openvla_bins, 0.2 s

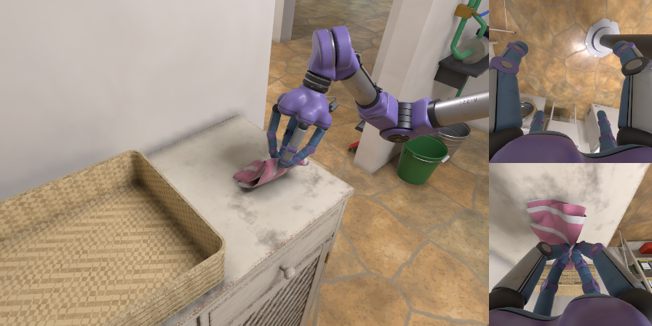R 91 -11 858, -34 85 39, -5 40 -91, 2, tips 0 -11 179, 12 3 179, 2 10 180, -11 -3 180. L 521 267 220, -4 77 64, -22 -63 74, 195, tips 0 110 179, 110 0 179, 0 -110 179, -110 0 179. Camera 1632, 4 -77 -64

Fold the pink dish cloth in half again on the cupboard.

117 103 127 128 128 128 0 128 128 128 128 128 128 128 128 128 128 128 128 128 128 128 128 128 128 255 128 128 128 128 128 128 128 128 128 128 128 128
